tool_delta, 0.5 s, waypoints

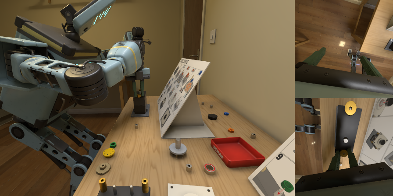R -51 184 647, 0 100 0, 95 0 30, 24. L -63 49 1125, 0 100 0, -5 0 -100, 110. Base. Camera 297, -1 30 95, 100 5 0

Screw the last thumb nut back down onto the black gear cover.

R500500500500500503495 B500500500
